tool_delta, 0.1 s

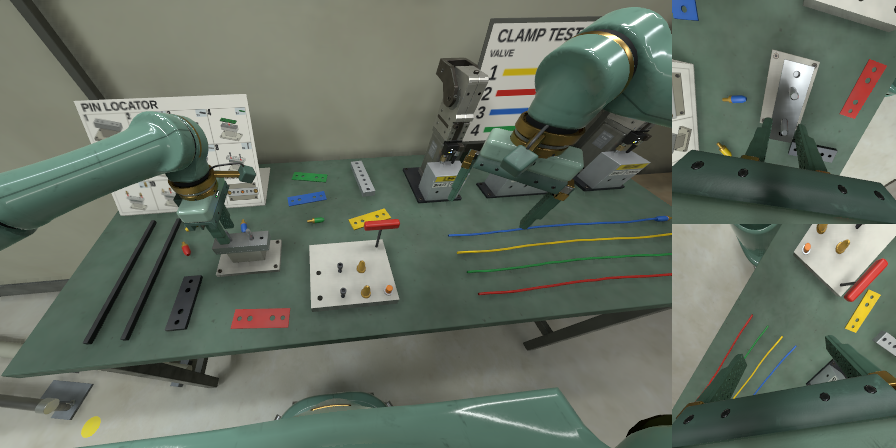R 270 286 277, 0 100 0, -83 0 55, 110. L -239 384 297, 0 100 -1, 10 -1 -99, 33. Base. Camera 500, 0 77 64, 100 0 0

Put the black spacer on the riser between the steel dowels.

R500500500 L495505475500500509528 B500500500
